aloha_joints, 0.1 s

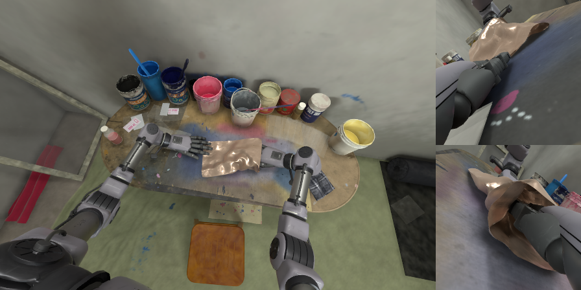R joints 30 -7 63 52 -90 -87, 529 -27 486, -1 36 -93, -3 93 36, 29, tips 55 104 74, 30 143 97, 5 153 102, -20 145 98, -44 122 86. L joints 7 26 82 85 -76 -82, 455 272 455, 13 -37 -92, -31 87 -39, 30, tips 56 -104 74, 30 -144 96, 5 -155 100, -20 -145 97, -44 -122 86. Torso joints 157. Base. Camera 215 26 1248, 38 18 -91, 42 -91 0
[0.120, 0.458, 1.433, 1.483, -1.327, -1.430, 0.32, 0.056, -0.104, 0.074, 0.030, -0.144, 0.096, 0.005, -0.155, 0.100, -0.020, -0.145, 0.097, -0.044, -0.122, 0.086, 0.517, -0.123, 1.106, 0.904, -1.576, -1.515, 0.31, 0.055, 0.104, 0.074, 0.030, 0.143, 0.097, 0.005, 0.153, 0.102, -0.020, 0.145, 0.098, -0.044, 0.122, 0.086, 0.157, 0.000, 0.000, 0.000]

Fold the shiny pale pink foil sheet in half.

[0.250, 0.415, 1.278, 1.428, -1.452, -1.517, 0.30, 0.056, -0.104, 0.074, 0.030, -0.145, 0.095, 0.005, -0.154, 0.102, -0.020, -0.144, 0.098, -0.045, -0.121, 0.086, 0.500, -0.127, 1.127, 0.900, -1.579, -1.511, 0.30, 0.055, 0.104, 0.074, 0.030, 0.143, 0.097, 0.005, 0.153, 0.102, -0.020, 0.145, 0.098, -0.044, 0.122, 0.086, 0.157, 0.000, 0.000, 0.000]
